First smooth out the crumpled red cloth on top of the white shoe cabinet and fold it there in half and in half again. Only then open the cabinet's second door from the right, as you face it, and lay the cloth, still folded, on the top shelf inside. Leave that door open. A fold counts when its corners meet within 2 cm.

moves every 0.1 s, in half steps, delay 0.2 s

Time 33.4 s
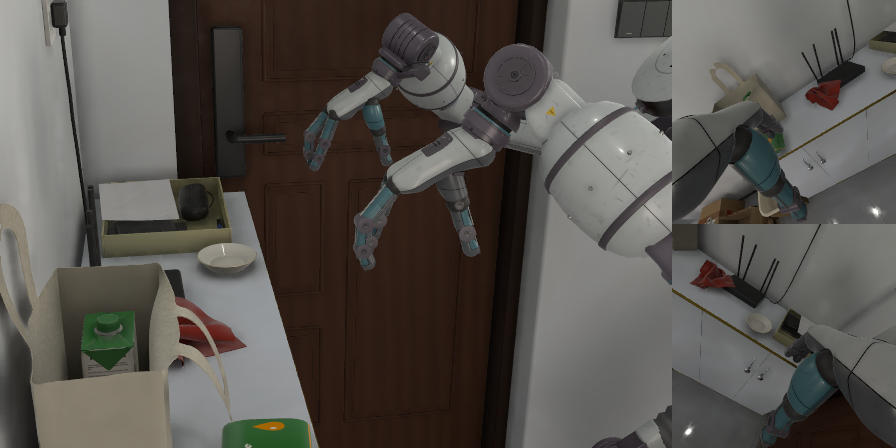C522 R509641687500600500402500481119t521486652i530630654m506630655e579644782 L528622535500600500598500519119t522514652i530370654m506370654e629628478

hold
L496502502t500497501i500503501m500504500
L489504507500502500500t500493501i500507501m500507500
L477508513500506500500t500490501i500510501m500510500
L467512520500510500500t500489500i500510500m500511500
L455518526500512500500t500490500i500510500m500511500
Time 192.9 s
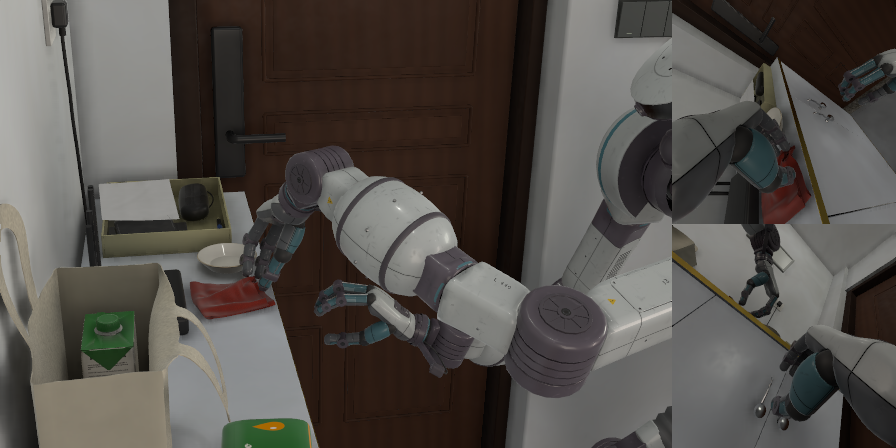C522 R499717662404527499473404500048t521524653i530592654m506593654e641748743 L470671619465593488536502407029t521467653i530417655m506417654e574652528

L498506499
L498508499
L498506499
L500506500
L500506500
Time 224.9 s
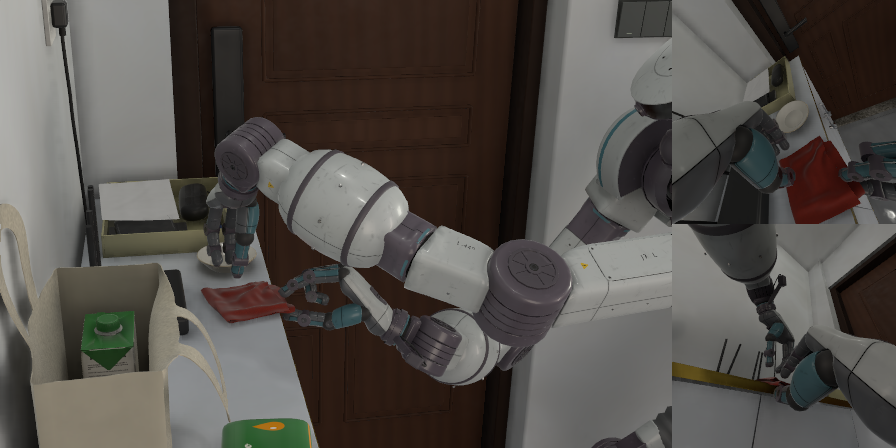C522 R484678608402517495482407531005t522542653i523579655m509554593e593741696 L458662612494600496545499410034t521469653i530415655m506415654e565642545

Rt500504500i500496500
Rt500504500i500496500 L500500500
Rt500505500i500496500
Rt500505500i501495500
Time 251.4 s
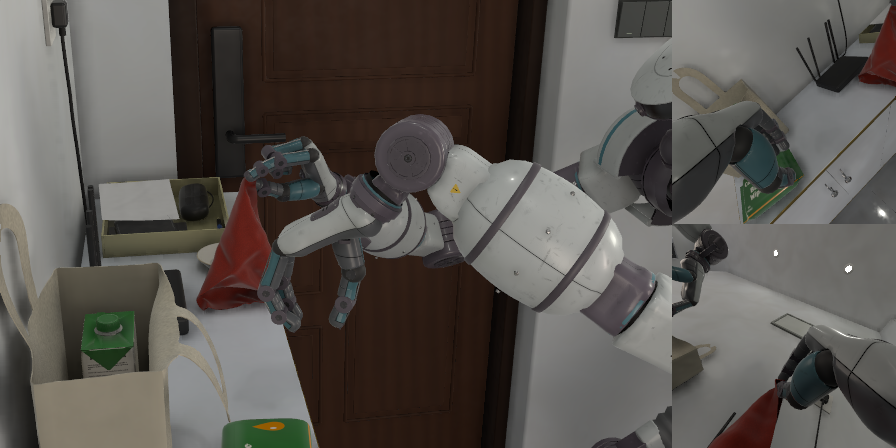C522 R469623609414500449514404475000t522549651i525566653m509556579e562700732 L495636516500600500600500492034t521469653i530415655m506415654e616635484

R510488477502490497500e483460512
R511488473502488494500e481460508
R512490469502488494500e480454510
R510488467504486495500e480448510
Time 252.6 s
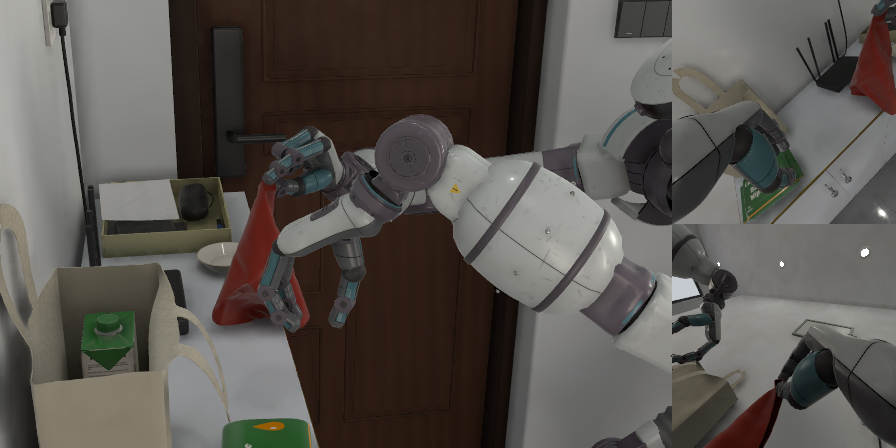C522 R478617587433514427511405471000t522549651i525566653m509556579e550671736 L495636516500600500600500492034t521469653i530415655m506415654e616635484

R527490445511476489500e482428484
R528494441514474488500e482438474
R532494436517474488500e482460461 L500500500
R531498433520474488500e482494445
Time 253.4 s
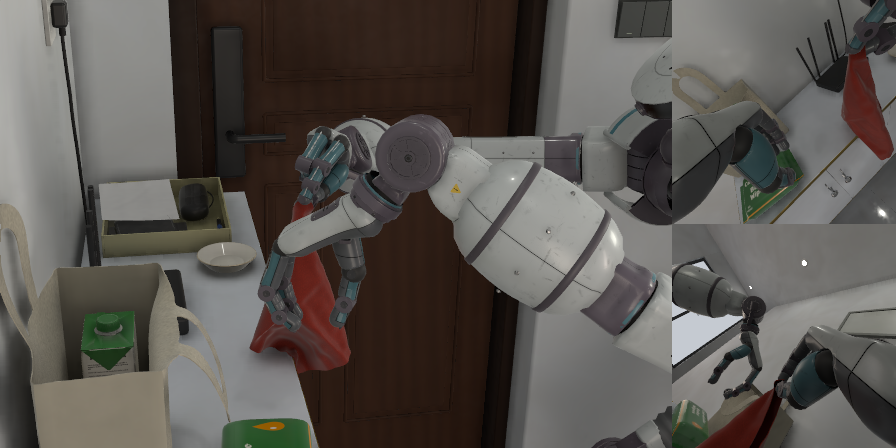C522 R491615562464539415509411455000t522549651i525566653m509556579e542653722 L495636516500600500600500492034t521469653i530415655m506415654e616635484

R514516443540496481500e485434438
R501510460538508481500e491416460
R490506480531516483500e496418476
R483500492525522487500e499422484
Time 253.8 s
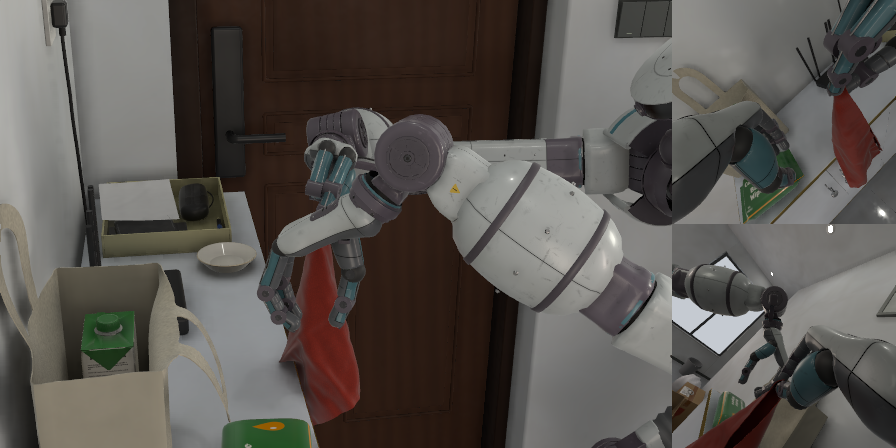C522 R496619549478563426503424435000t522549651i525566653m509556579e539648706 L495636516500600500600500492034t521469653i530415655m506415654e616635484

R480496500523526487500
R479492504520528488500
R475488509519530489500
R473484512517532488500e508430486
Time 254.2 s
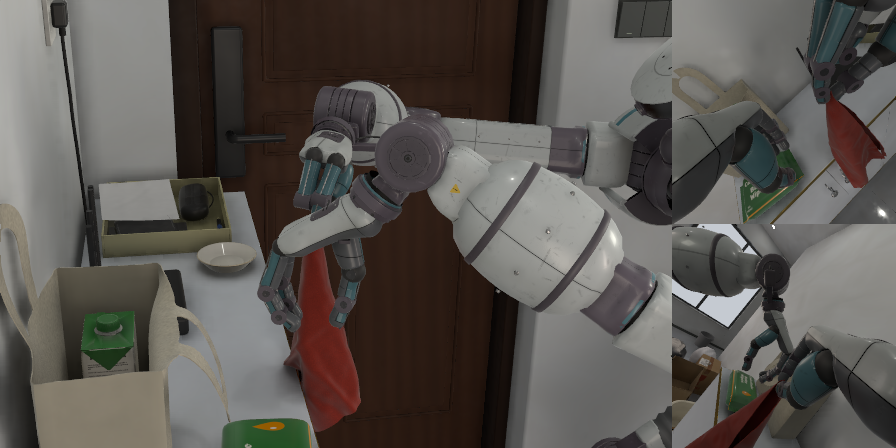C522 R493621547477579444484440421000t522549651i525566653m509556579e538632701 L495636516500600500600500492034t521469653i530415655m506415654e616635484

R472480514514532488500e511430486
R472476516511534489500e512434484
R472474519511534489500e513438483
R473470522510532490500e515438481
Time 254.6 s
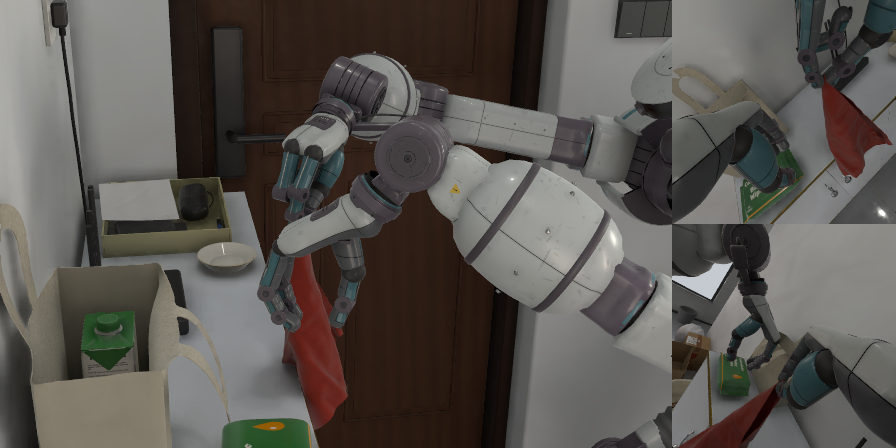C522 R487618550474588460461452421000t522549651i525566653m509556579e540618698 L495636516500600500600500492034t521469653i530415655m506415654e616635484

R474468520507530491500t502517494e515446481
R477472520506530492500e513456480
R480472520506526492500e513458480
R482474517503524492500
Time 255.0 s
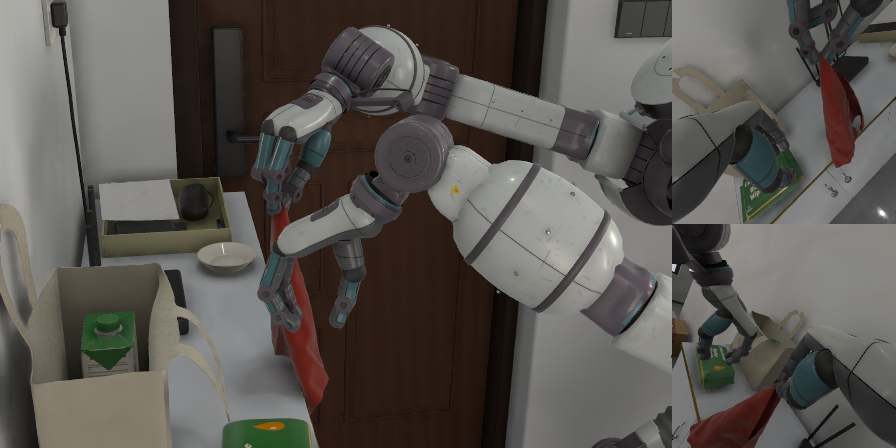C522 R481613555473592473439462431000t522549651i525566653m509556579e543605694 L495636516500600500600500492034t521469653i530415655m506415654e616635484

R486476515502520494500t502518493
R490482513502516497500i503483493
R493486509502512497500
R495492506
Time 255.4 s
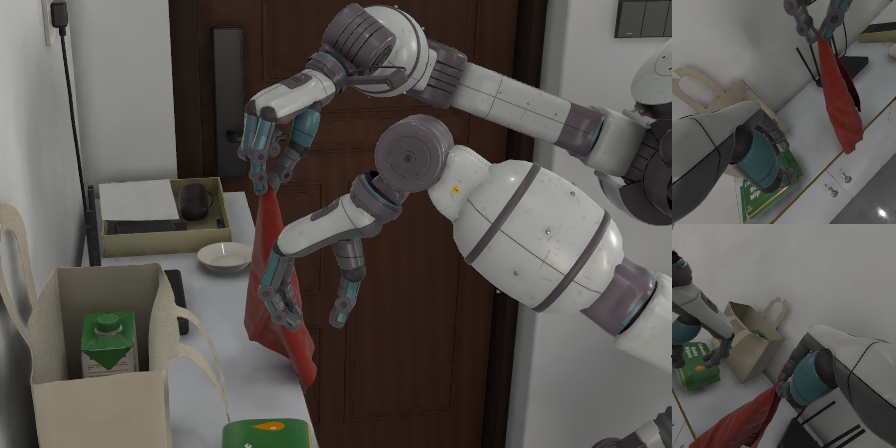C522 R477607559474595480425468442000t521549651i525567653m509556579e545598690 L495636516500600500600500492034t521469653i530415655m506415654e616635484

hold
hold
R500500500
R500500500500502500500
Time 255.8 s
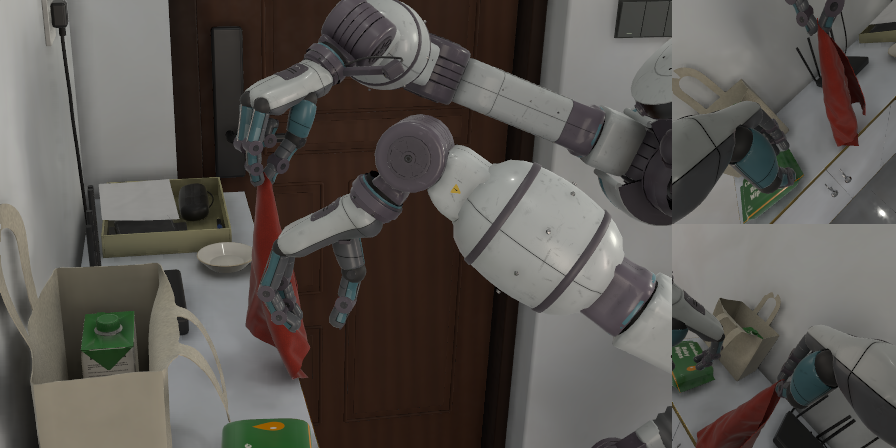C522 R476605561475595482422469446000t522549651i527566653m509556579e546596689 L495636516500600500600500492034t521469653i530415655m506415654e616635484

hold
hold
hold
hold
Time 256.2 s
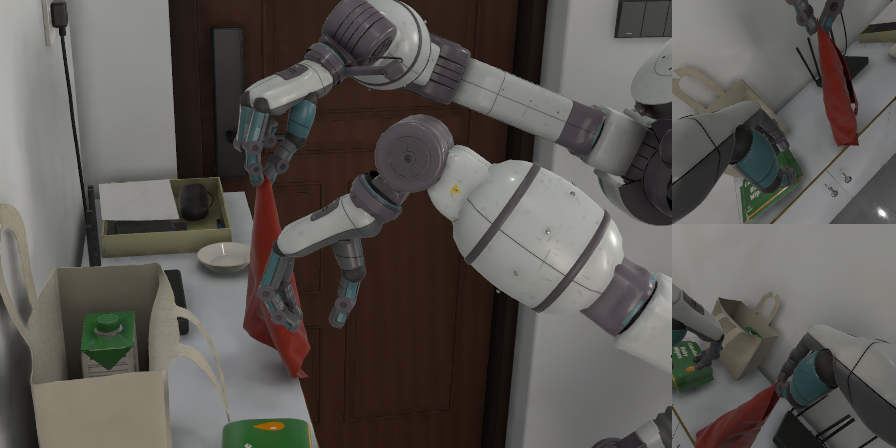C522 R476605561475595482421469446000t522549651i527566653m509556579e546596689 L495636516500600500600500492034t521469653i530415655m506415654e616635484

hold
hold
hold
hold
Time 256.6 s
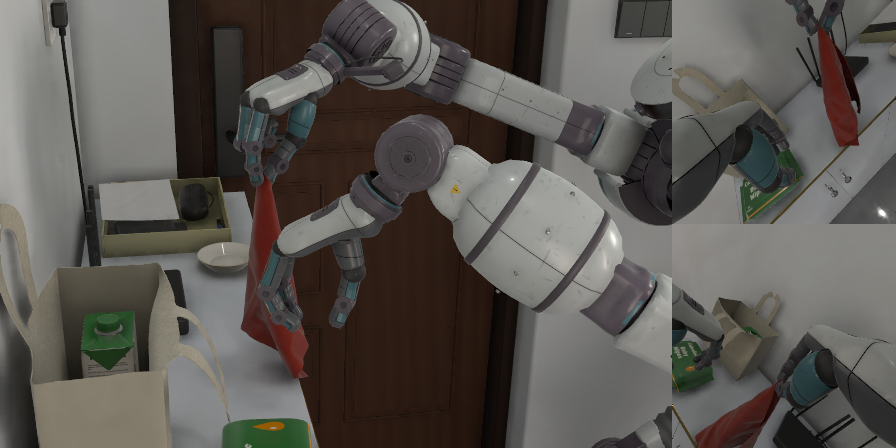C522 R476605561475595482421469446000t522549651i527566653m509556579e546596689 L495636516500600500600500492034t521469653i530415655m506415654e616635484

hold
hold
hold
hold
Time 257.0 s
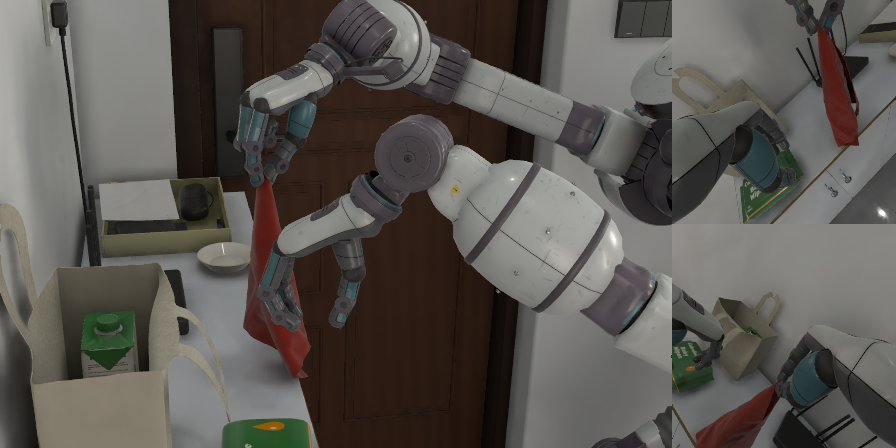C522 R476605561475595482421469446000t522549651i527566653m509556579e546596689 L495636516500600500600500492034t521469653i530415655m506415654e616635484

hold
hold
hold
hold
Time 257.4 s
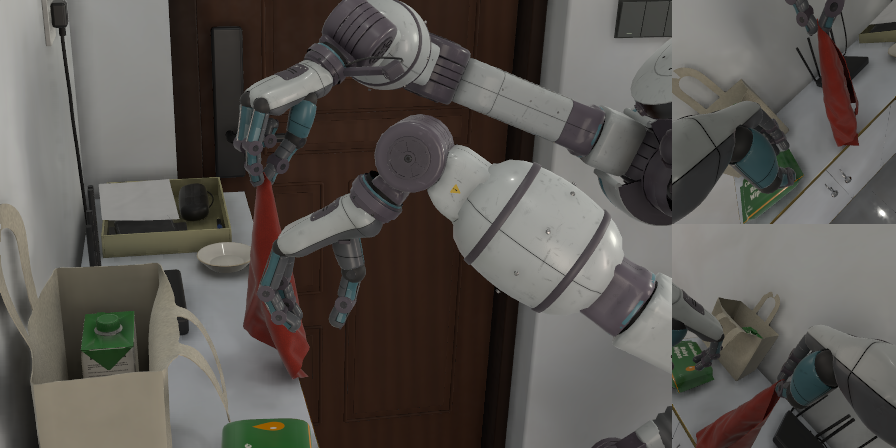C522 R476605561475595482421469446000t522549651i527566653m509556579e546596689 L495636516500600500600500492034t521469653i530415655m506415654e616635484

hold
hold
hold
hold
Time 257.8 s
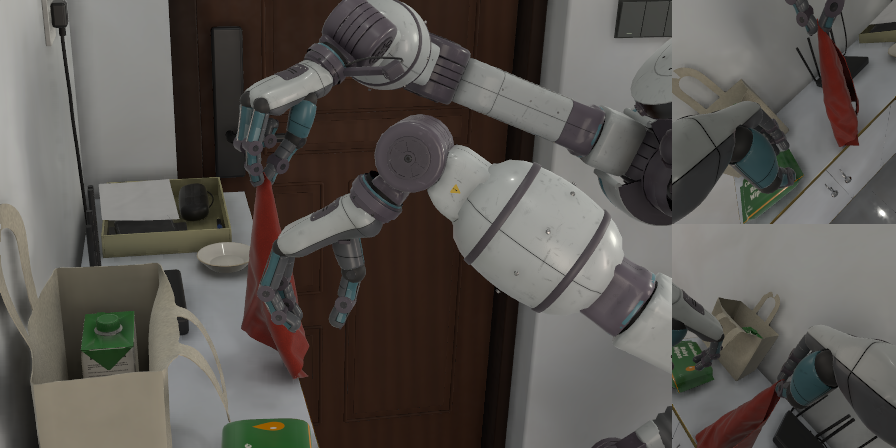C522 R476605561475595482421469446000t522549651i527566653m509556579e546596689 L495636516500600500600500492034t521469653i530415655m506415654e616635484

hold
hold
hold
hold
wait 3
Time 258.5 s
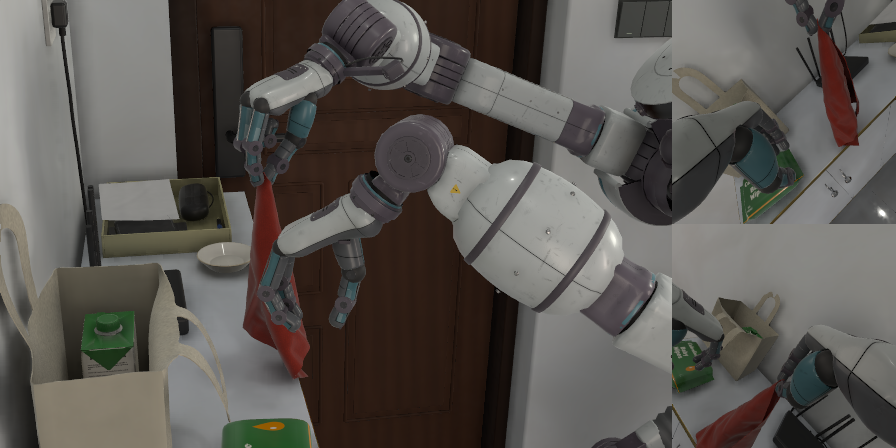C522 R476605561475595482421469446000t522549651i527566653m509556579e546596689 L495636516500600500600500492034t521469653i530415655m506415654e616635484

hold
R495498509
R490494520500498500500
R480490535501498498500e501498521
R472488549501498498500e502496530
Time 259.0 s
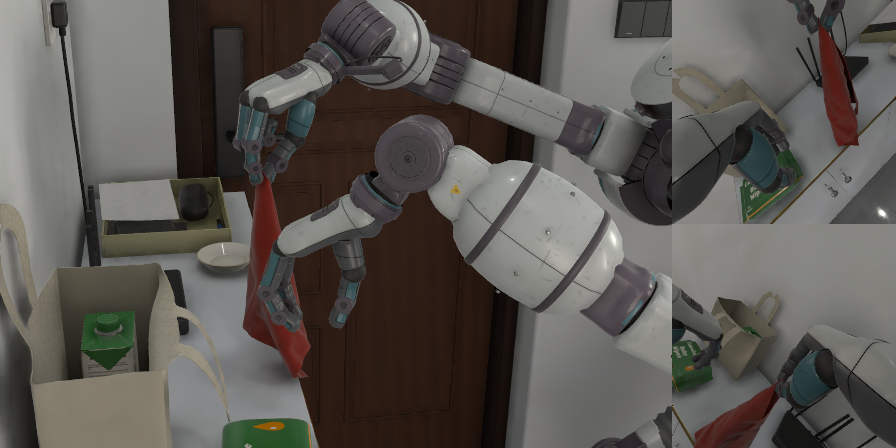C522 R475605562475595483422469446000t522549651i527566653m509556579e546596690 L495636516500600500600500492034t521469653i530415655m506415654e616635484

R467484563501498498500e500500536
R464484566502498497500e500504533
R465494551502498497500e499510524
R471508528501496498500e496514512
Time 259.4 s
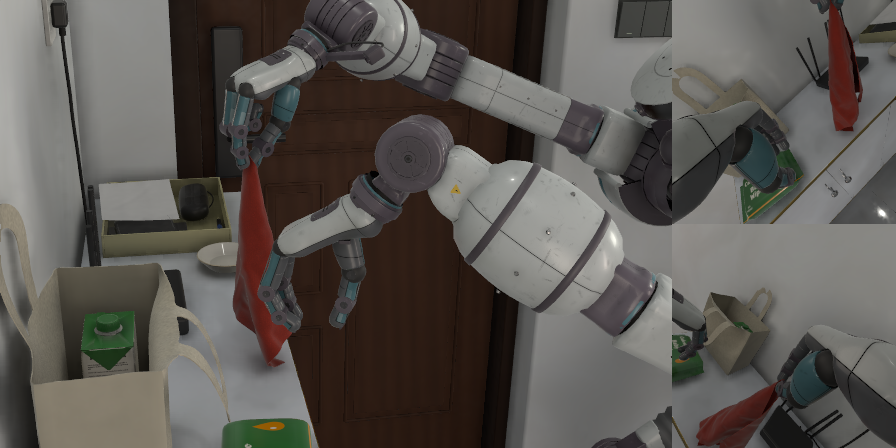C522 R469602573476596483422471445000t522549651i527566653m509556579e546596696 L495636516500600500600500492034t521469653i530415655m506415654e616635484

R477524500e494516498
R484540478500498500500e492516484
R489550459500496500500
R491554453
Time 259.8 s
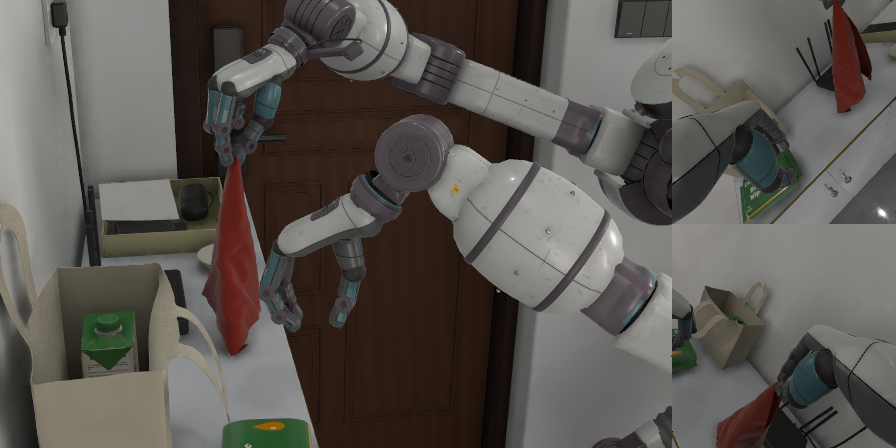C522 R463605577478596483423472442000t522549651i527566653m509556579e545599698 L495636516500600500600500492034t521469653i530415655m506415654e616635484

R491558450500498500500
R492562451
R492568451e491526463
R492568451e494524465
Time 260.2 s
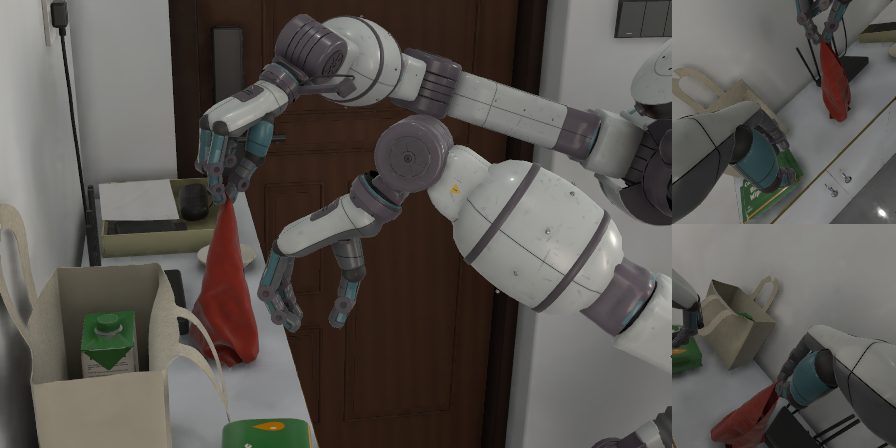C522 R461617567478596483424473441000t522549651i527566653m509556579e543604692 L495636516500600500600500492034t521469653i530415655m506415654e616635484

R492570451
R491572453
R490570454
R492570458e495532464
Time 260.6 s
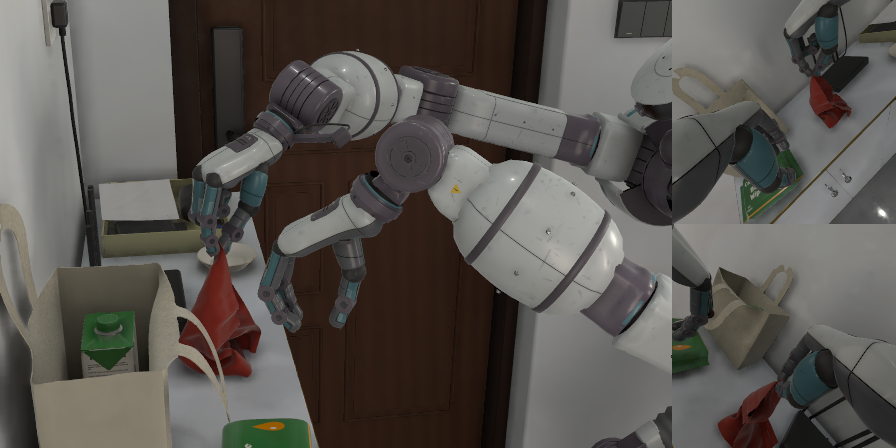C522 R459632556479596483424473441000t522549651i527566653m509556579e542611683 L495636516500600500600500492034t521469653i530415655m506415654e616635484

R494568462e498528470
R496566466e498528473
R496568469
R492568474
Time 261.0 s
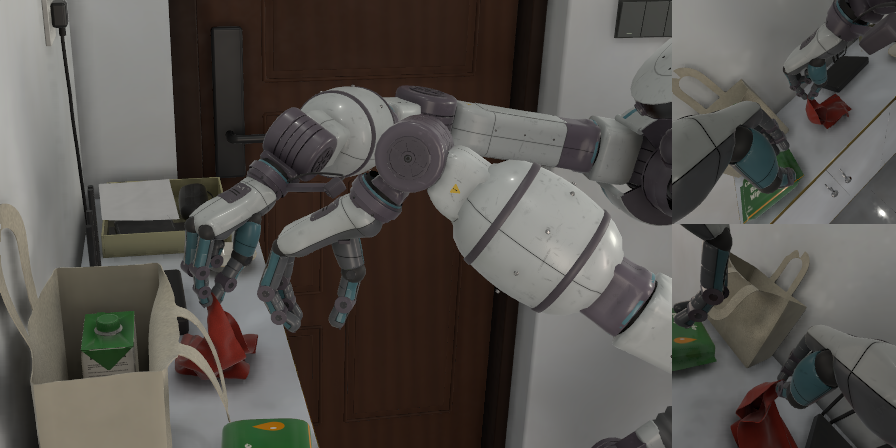C522 R458645548478596483424473441000t522549651i527566653m509556579e541618675 L495636516500600500600500492034t521469653i530415655m506415654e616635484

R494560475
R496550479
R497534485
R500522490
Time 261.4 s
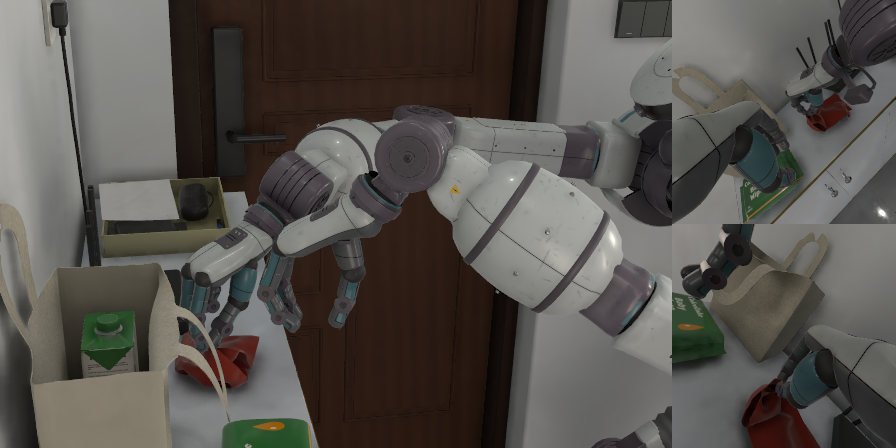C522 R456661542479596483424473441000t522549651i527566653m509556579e541626670 L495636516500600500600500492034t521469653i530415655m506415654e616635484

R501510496
hold
R500500500
hold
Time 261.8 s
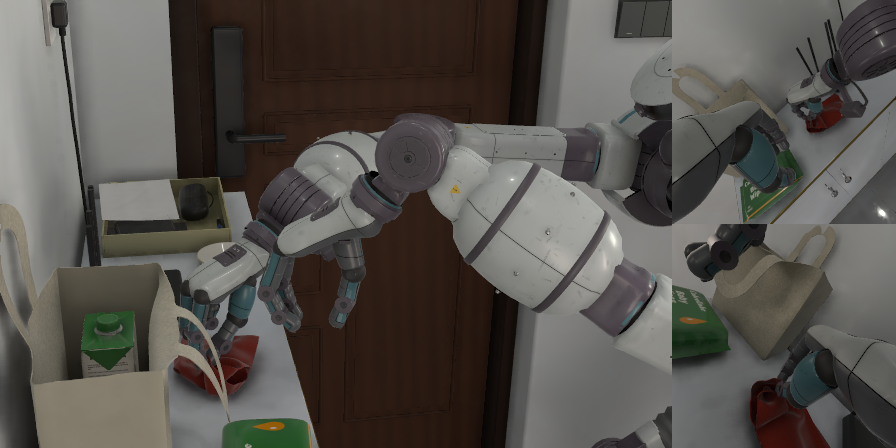C522 R456665540478596483424472441000t522549651i527566653m509556579e541629667 L495636516500600500600500492034t521469653i530415655m506415654e616635484

hold
R498488503
R495474506499502504500e500482503
R491454511497504508500e501470511
R492436514494506508500
R489424517494508508500
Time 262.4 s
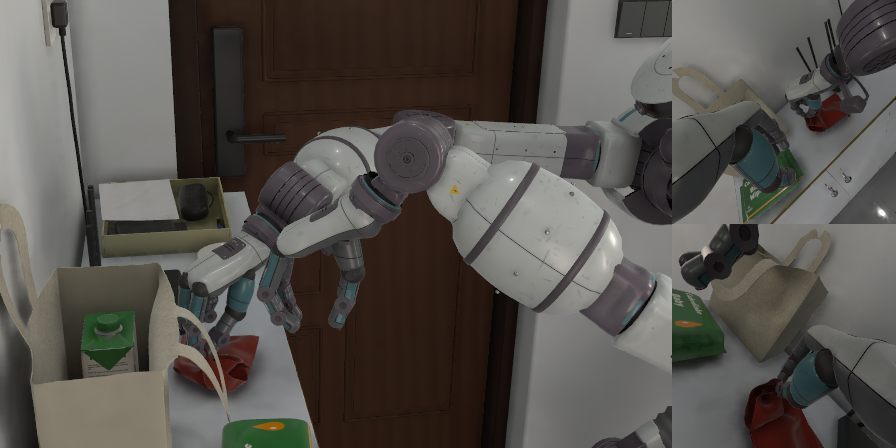C522 R455661541476595482424470442000t522549651i527566653m509556579e541627668 L495636516500600500600500492034t521469653i530415655m506415654e616635484

R485412519494510511500
R481408521493512512500e505456516 Le500502500
R481406521493510512500e507454513
R481408521493508512500e507458511
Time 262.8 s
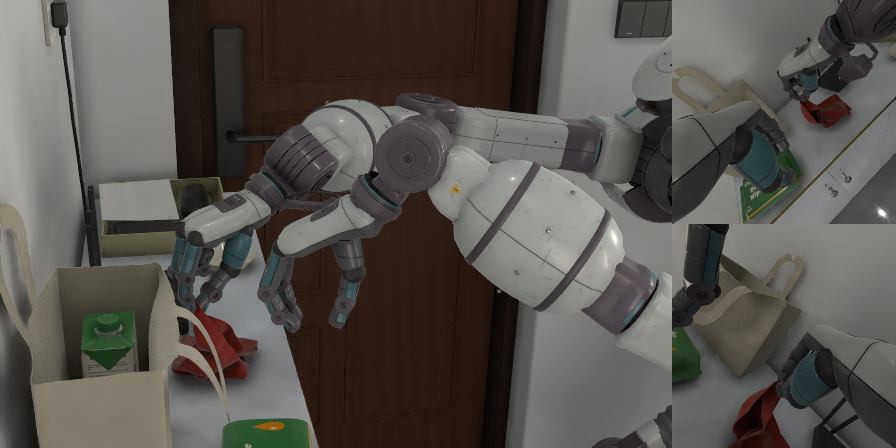C522 R452644544468593480423462448000t522549651i527566653m509556579e541620671 L495636516500600500600500492034t521469653i530415655m506415654e616634484

R477414520493508512500
R471420521492508514500
R468422521492508514500
R467422523493508512500e508468499
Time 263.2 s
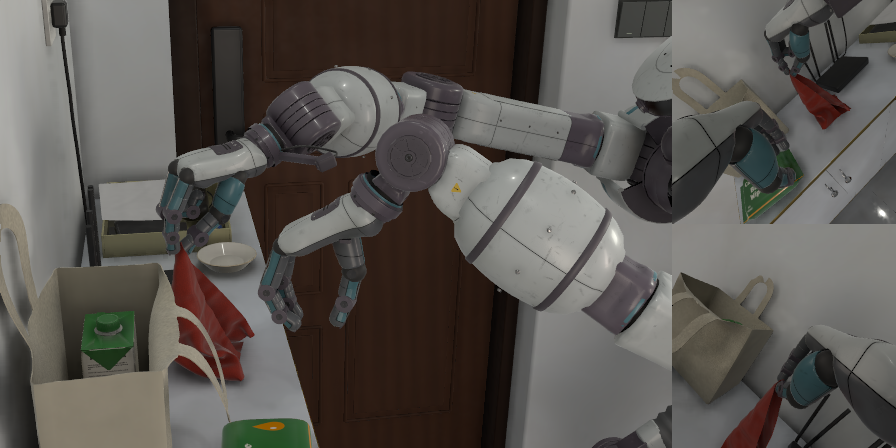C522 R447624549458588477424452456000t522549651i527566653m509556579e543611674 L495636516500600500600500492034t521469653i530415655m506415654e616634484

R468424521495508514500
R472430519495508514500
R476442514494506511500
R481458511497504508500
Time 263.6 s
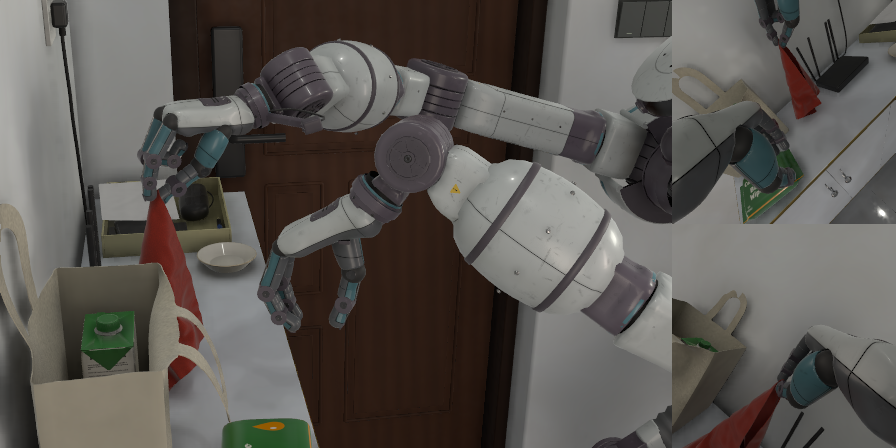C522 R440607553449582475426443463000t522549651i527566653m509556579e544605673 L495636516500600500600500492034t521469653i530415655m506415654e616634484

R488474506498502506500
R495488504
hold
hold
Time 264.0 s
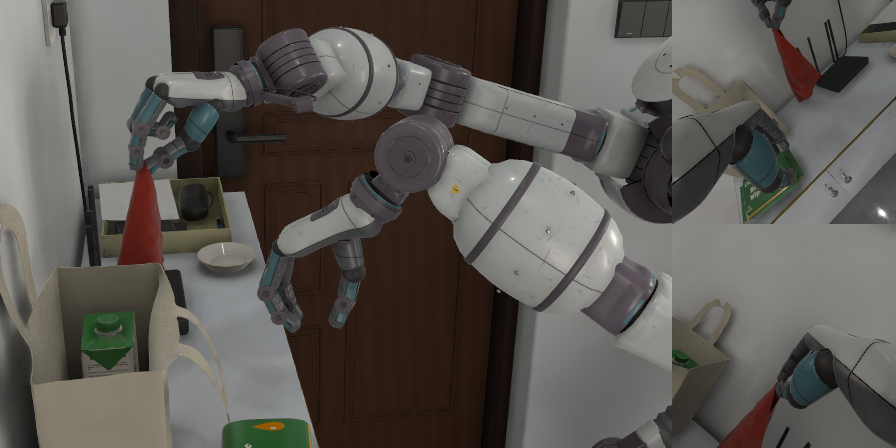C522 R436599555444579474428439466000t522549651i527566653m509556579e545603672 L495636516500600500600500492034t521469653i530415655m506415654e616634484

hold
hold
hold
R498502499
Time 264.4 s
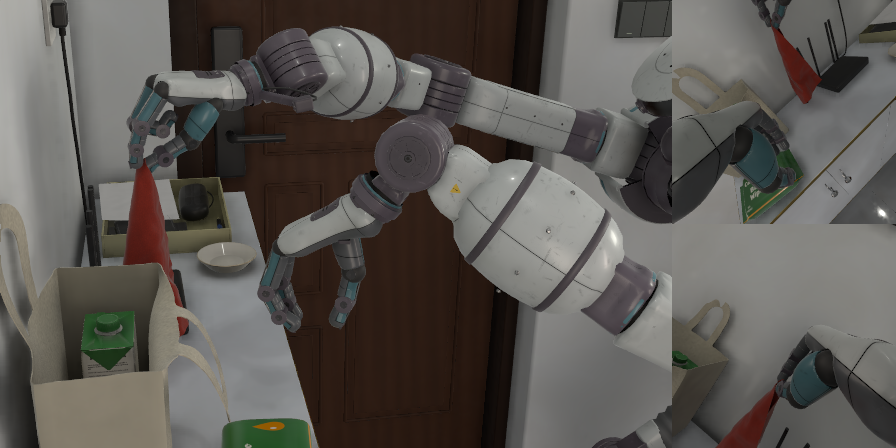C522 R436598555444579474429439466000t522549651i527566653m509556579e545603672 L495636516500600500600500492034t521469653i530415655m506415654e616634484

hold
hold
hold
hold
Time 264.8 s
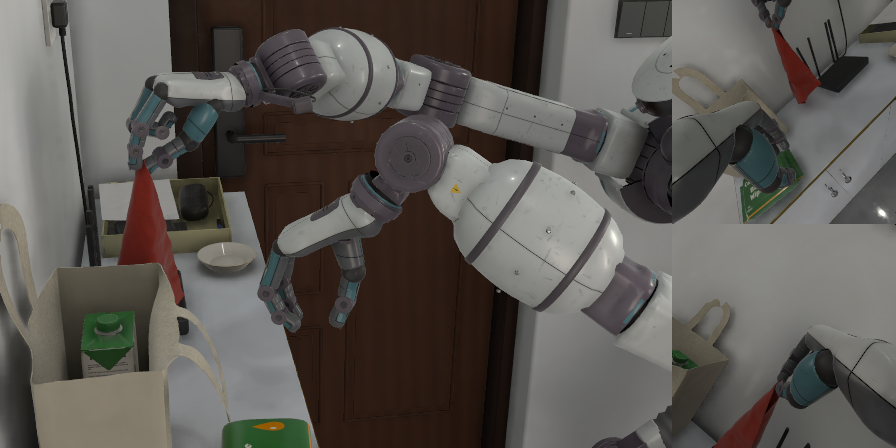C522 R436599555444579474429439466000t522549651i527566653m509556579e545603672 L495636516500600500600500492034t521469653i530415655m506415654e616634484

hold
hold
hold
hold
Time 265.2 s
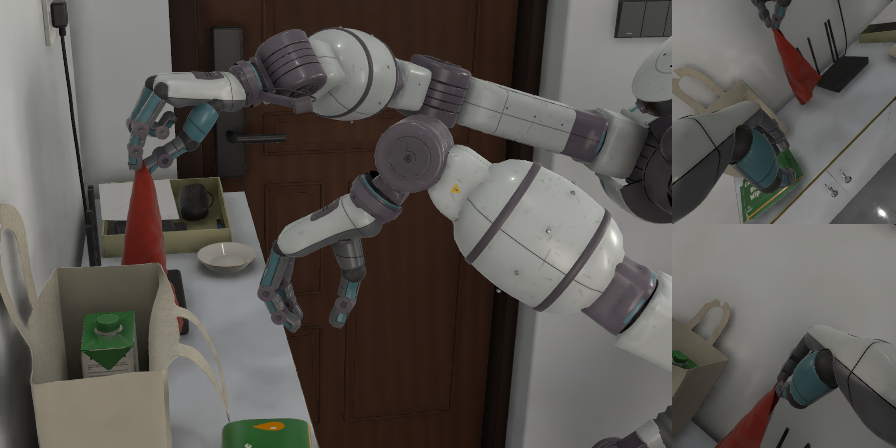C522 R436599555444579474429439466000t522549651i527566653m509556579e545603672 L495636516500600500600500492034t521469653i530415655m506415654e616634484

hold
hold
hold
hold
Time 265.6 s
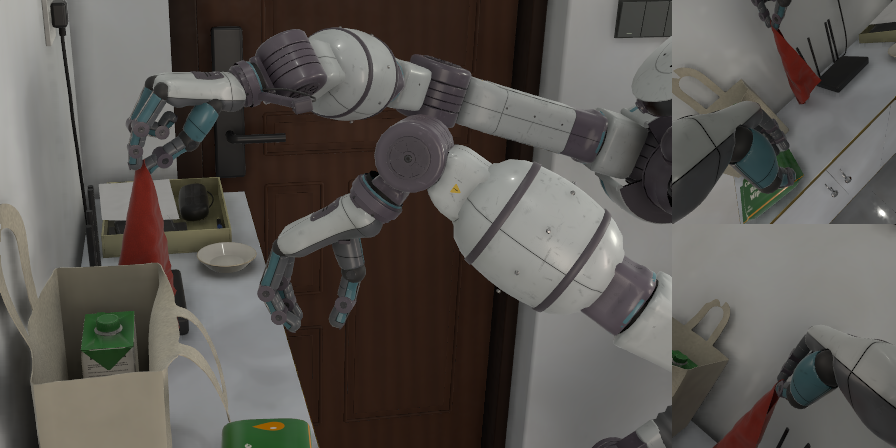C522 R436599555444579474429439466000t522549651i527566653m509556579e545603672 L495636516500600500600500492034t521469653i530415655m506415654e616634484

hold
hold
hold
hold
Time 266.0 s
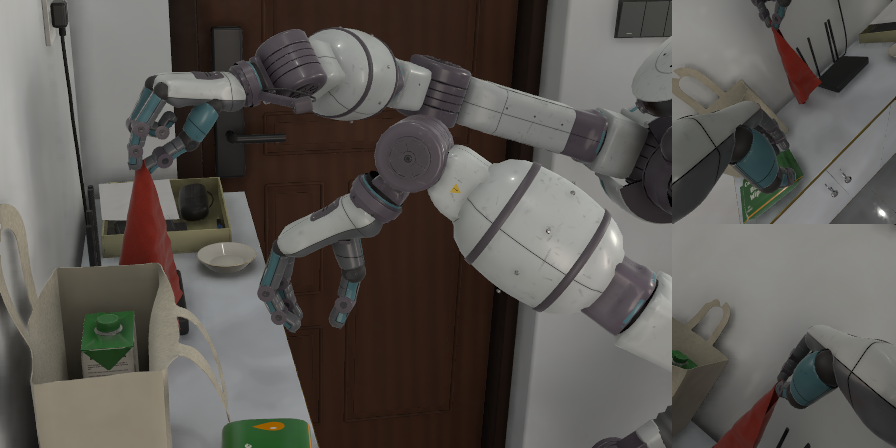C522 R436599555444579474429439466000t522549651i527566653m509556579e545603672 L495636516500600500600500492034t521469653i530415655m506415654e616634484

hold
hold
hold
hold
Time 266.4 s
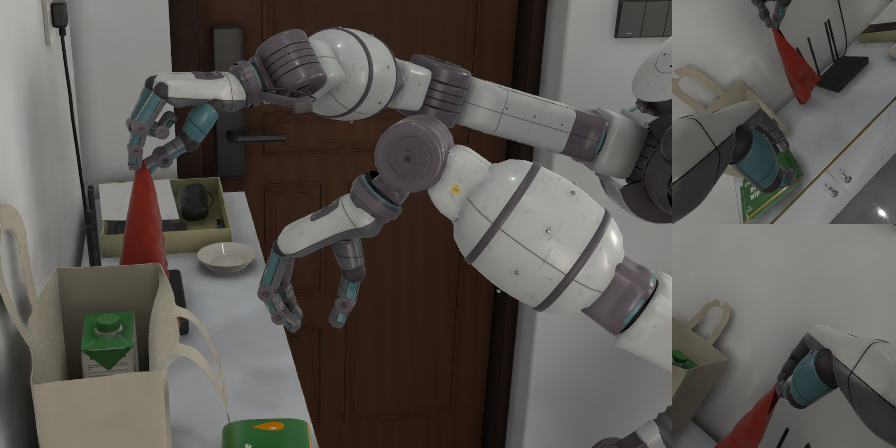C522 R436599555444579474429439466000t522549651i527566653m509556579e545603672 L495636516500600500600500492034t521469653i530415655m506415654e616634484

hold
hold
hold
hold
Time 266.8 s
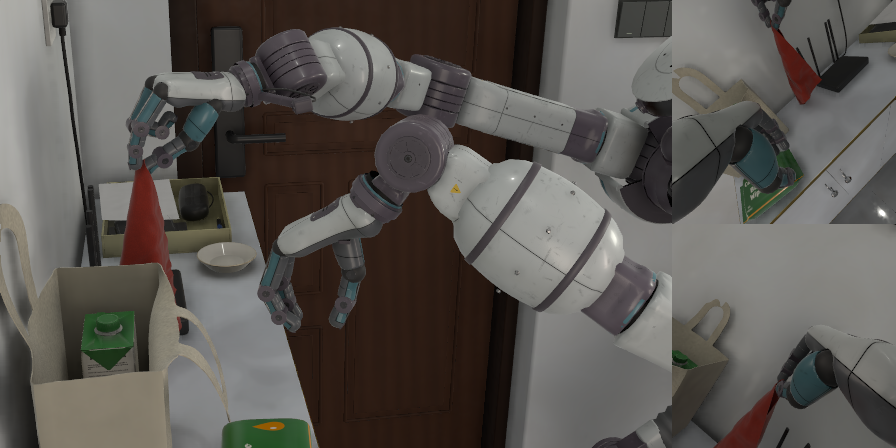C522 R436599555444579474429439466000t522549651i527566653m509556579e545603672 L495636516500600500600500492034t521469653i530415655m506415654e616634484

hold
hold
hold
hold
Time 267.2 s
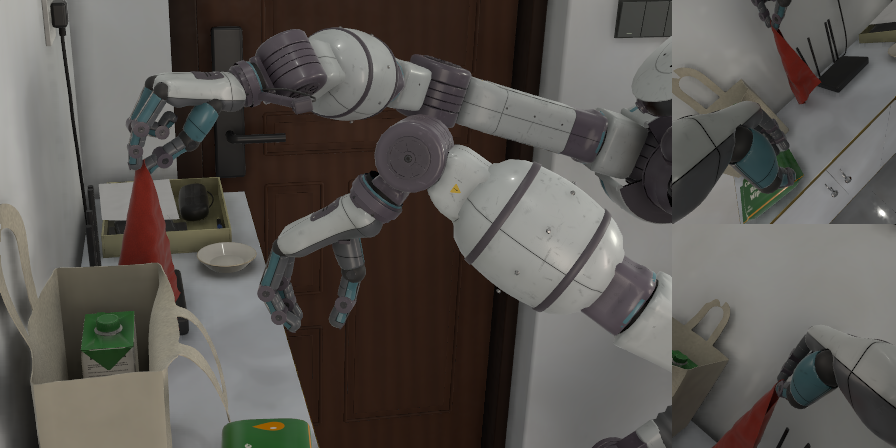C522 R436599555444579474429439466000t522549651i527566653m509556579e545603672 L495636516500600500600500492034t521469653i530415655m506415654e616634484

hold
hold
hold
hold
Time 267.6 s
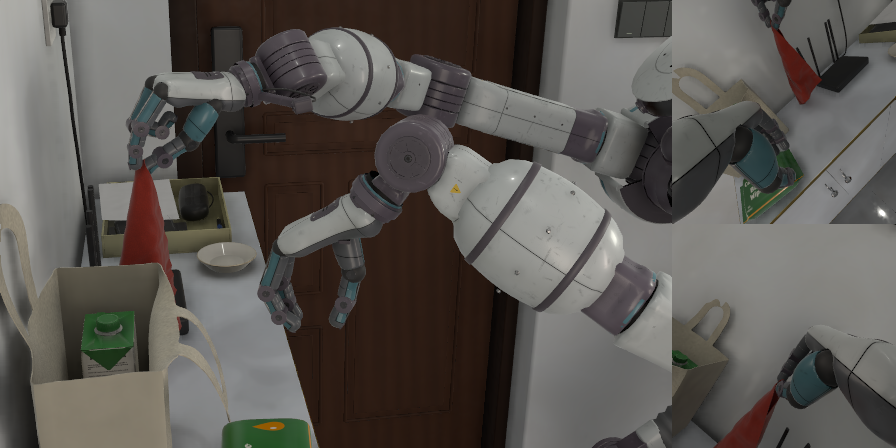C522 R436599555444579474429439466000t522549651i527566653m509556579e545603672 L495636516500600500600500492034t521469653i530415655m506415654e616634484

hold
hold
hold
hold
hold
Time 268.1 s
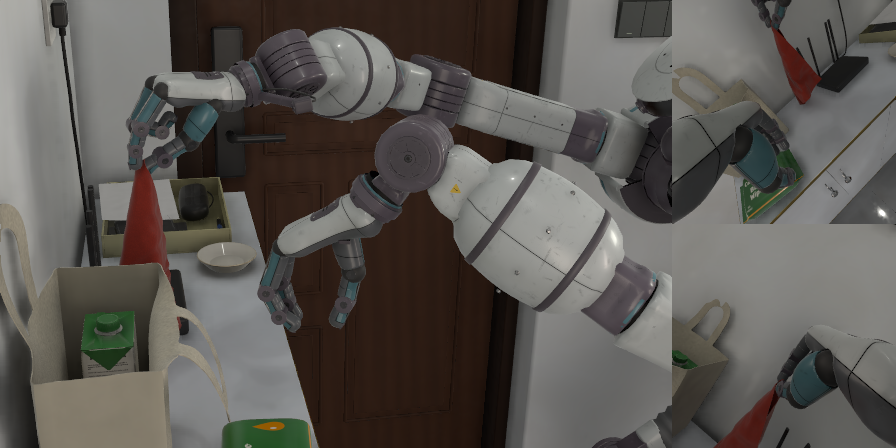C522 R436599555444579474429439466000t522549651i527566653m509556579e545603672 L495636516500600500600500492034t521469653i530415655m506415654e616634484

hold
hold
hold
hold
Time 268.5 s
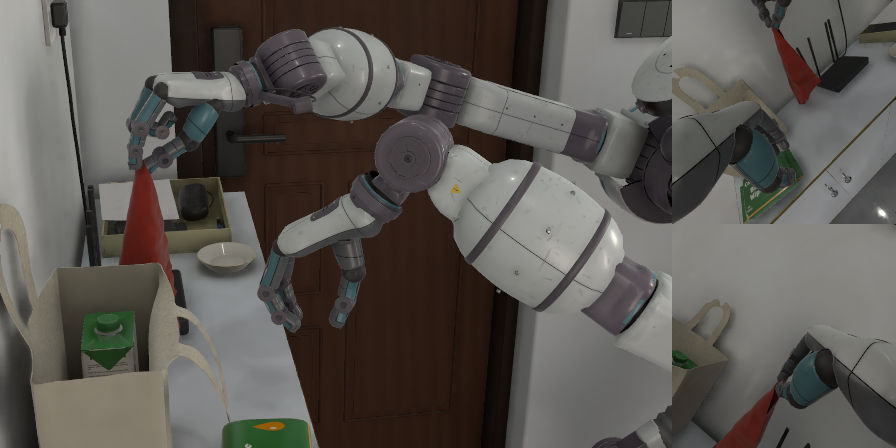C522 R436599555444579474429439466000t522549651i527566653m509556579e545603672 L495636516500600500600500492034t521469653i530415655m506415654e616634484

hold
Lt500501500i500498500
Lt500510502i499488502m500510494
Lt500525502i496473502m501523476
Lt500537500i493467500m502526457
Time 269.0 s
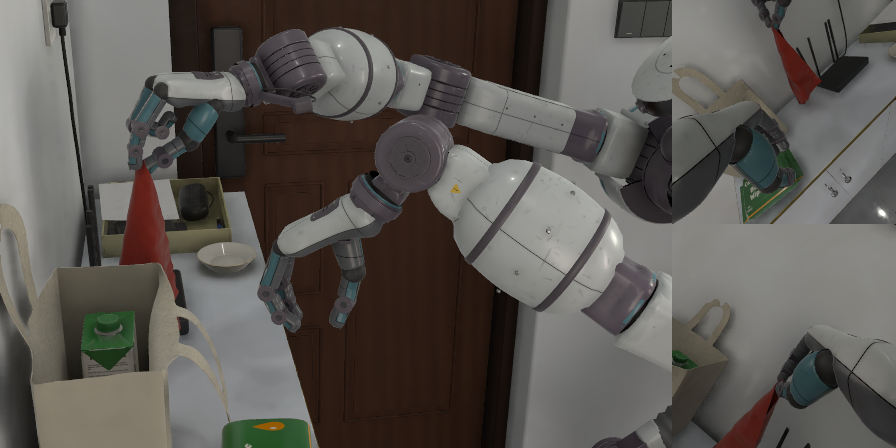C522 R436599555444579474429439466000t522549651i527566653m509556579e545603672 L495636516500600500600500492035t521469653i530414655m506415654e616634484

Lt501531498i493472497m502519451
Lt501522496i496482495m501506469
Lm501503487
Lm500501493
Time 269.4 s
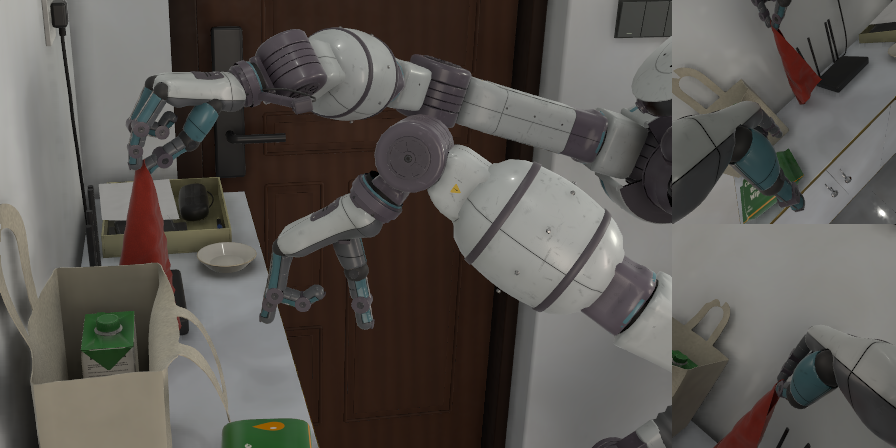C522 R436599555444579474429439466000t522549651i527566653m509556579e545603672 L495636516500600500600500492076t521507654i522376655m508445604e616634484

hold
Lm500500496
hold
R503500502500502500500 L503500502502498501500t499491501i499503500
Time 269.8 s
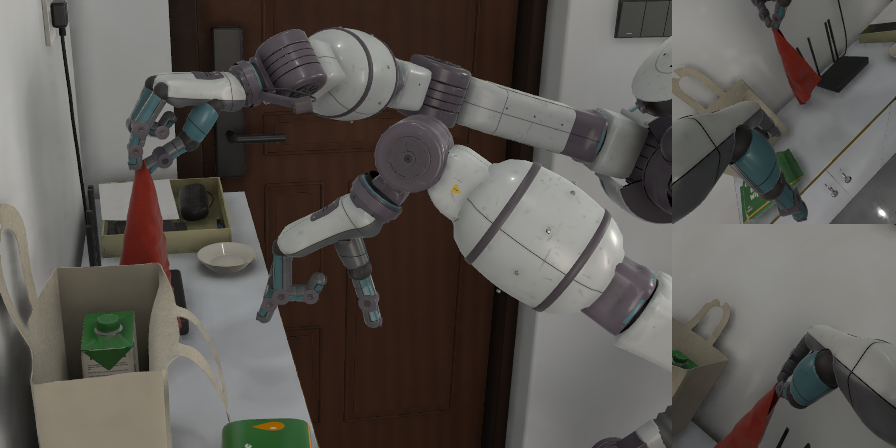C522 R436599555444579474429439466000t522549651i527566653m509556579e545603672 L495636516500600500600500492083t522514652i522376654m508446594e616634484

R508498503500506500500 L505500506506496502500t499488501i499507500
R516496505500510500500e504486505 L511502511509492505500t500486501i500509500
R525496504500514500500e507480508 L518502519514486508500t500488501i500507499
R534496509500520500500 L524502524520480510500t500489500i500507499
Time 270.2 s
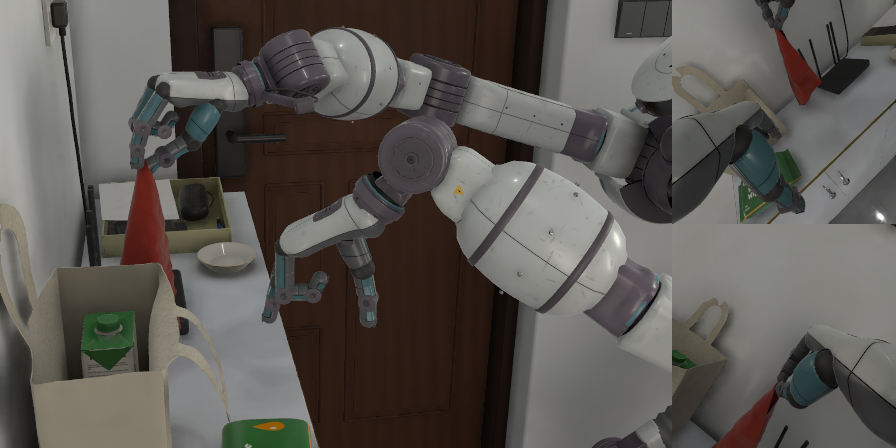C522 R437599556443579476428439469000t522549651i527566653m509556579e545603673 L496636517499600503600501495069t521504653i521383656m508446593e617635484

R540494511501526498500 L530504530525476514500t500489500i500508499
R541494512501528498500 L531506534526474515500t500489500i500510500
R543496510501528498500 L531504534527474514500t500489500i500510500
R544496511501528498500 L531506534527474514500t500490500i500511500
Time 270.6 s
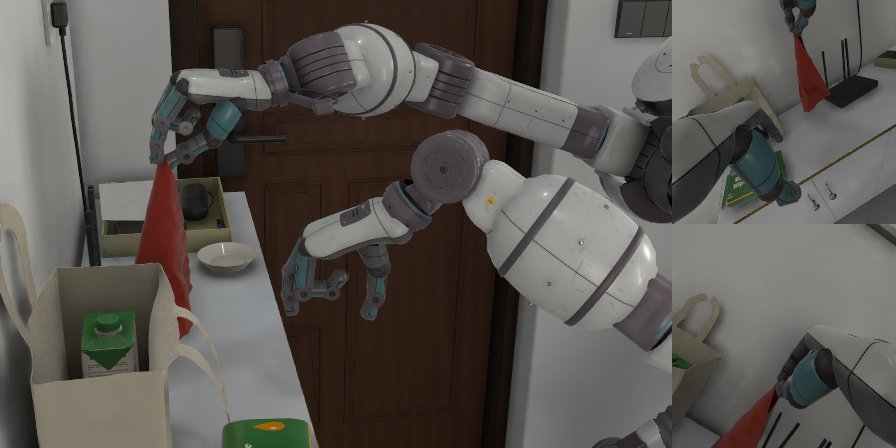C522 R444598559441579485423439481000t522549651i527566653m509556579e546599674 L501637524488598516599510512050t521490653i521393654m508446593e625639480

R543494513501528498500e515472481 L531508534527474514500t500491500i500511500
R541494512501530498500e518472476 L531508534527474514500t500491500i501511500
R541494512501530498500e516478469 L533506536527474514500t500491500i500505500
R543496510500528497500e513482467 L530506536526474515500t500498500i500505500
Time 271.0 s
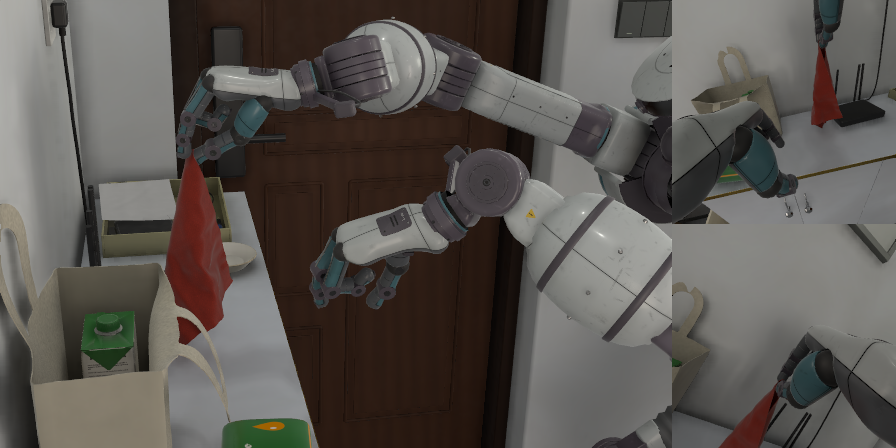C522 R453597562439579497421439497000t522549651i527567653m509556579e549594672 L507638532473591531593516534032t521478653i522406655m508446593e636644475

R539498512500528497500e514482468 L526508538526474515500t500498500
R535498514501530498500 L519510540526472515500t500499500i500503500
R532500514502530497500 L511512544523472516500t501488498i502512498m500500497
R527502514502530497500 L504512544522472514500t500498500i500501500m500499500e485516506
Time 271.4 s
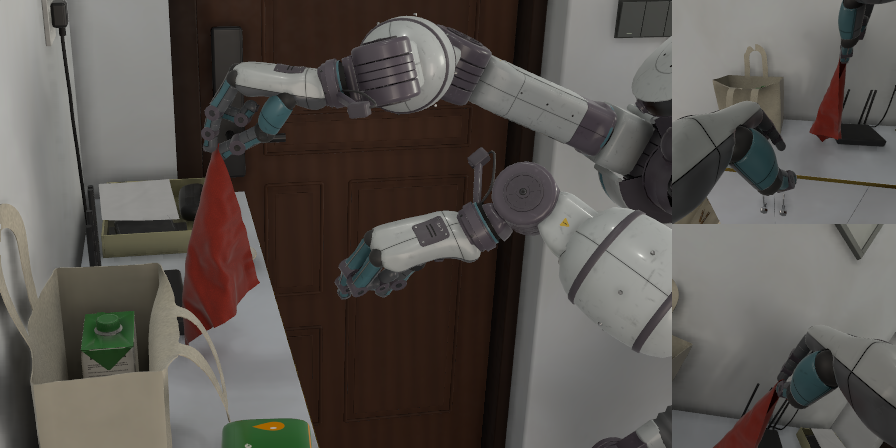C522 R462596565440580509422439514000t522549651i527567653m509556579e552590666 L512639541455579541582518555024t521473653i522412655m508446593e645647472

R523502516501530496500 L497514546522470514500t501494499i501506499m500500499e473518509
R522502517500530497500 L494514546521470516500t499504501i499495501m500500502
R522502517501528498500 L493514548521470516500
R522502517501528498500 L492514549521470516500
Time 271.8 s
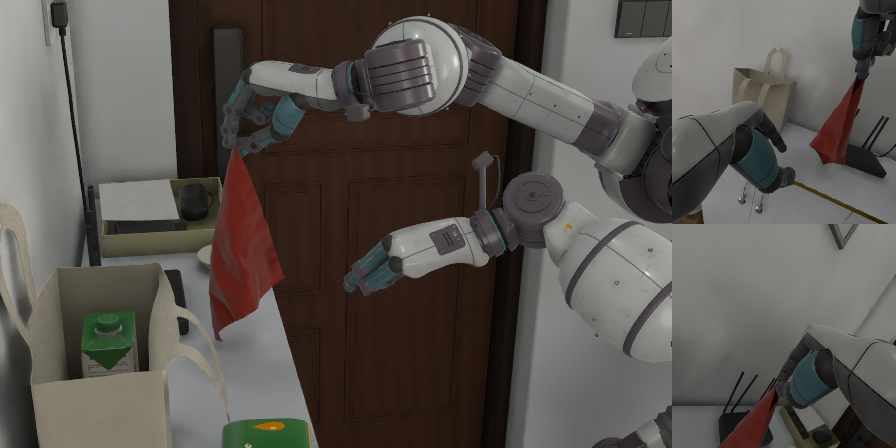C522 R468596569445581521425441531000t521549651i527567653m509556579e555588659 L512641550437566541565516574015t522467653i523418654m508445592e642651473

R522502517500530497500 L492514549521468516500
R522502517500530497500 L492514549521468516500
R522502517500528497500e521492460 L494514551519468518500e418540550
R521502516501526498500e531472463 L493514548518470516500
